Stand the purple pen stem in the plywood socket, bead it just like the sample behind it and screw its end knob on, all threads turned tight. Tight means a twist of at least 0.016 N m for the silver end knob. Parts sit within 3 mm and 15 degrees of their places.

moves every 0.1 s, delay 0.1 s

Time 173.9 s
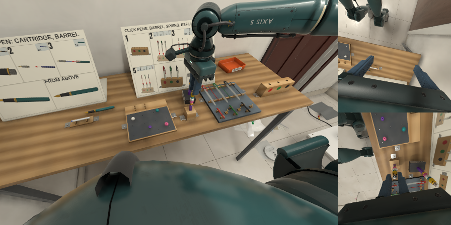C550 R521585339500600500468500595017e591520312 L391552271500600500404500473110e373507199 E484551

R499499500500446500500
R500500500500446500500
R500500500500446500500e499503501
R500500500500447500500
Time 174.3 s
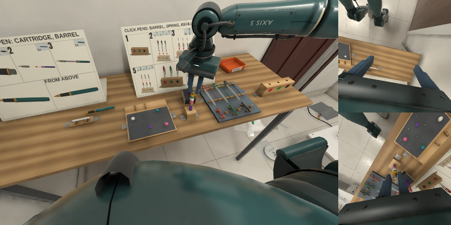C550 R521585339500600500410500544017e591522313 L391552271500600500404500473110e373507199 E484551

R500500500500446500500
R500500500500446500500e499503501
R500500500500447499500
R500500500500450499500
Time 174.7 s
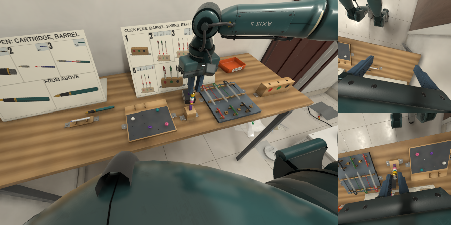C550 R521584339500600500409500460017e591523313 L391552271500600500404500473110e373507199 E484551

R500501500500468500500
R500500501500488500500
hold
hold
